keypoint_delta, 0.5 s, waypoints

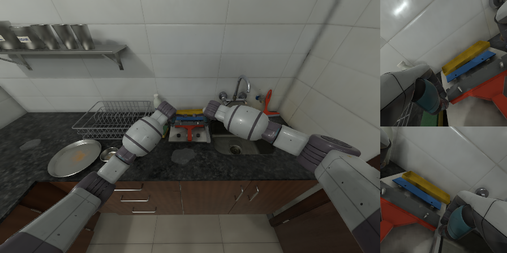R 116 588 689, 5 99 12, 4 -12 99, 0, tips 22 45 153, 24 71 155, 9 54 93. L -124 587 681, -6 99 11, 9 12 -99, 0, tips 21 -46 153, 24 -71 155, 8 -54 93. Base. Head 0 42. Camera 645, 0 67 74, 100 0 0

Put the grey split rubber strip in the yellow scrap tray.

R494499499500501495501500504t500500500i500500500m500500500 L501501501499501501499501501t500500500i500500500m500500500 B500500500
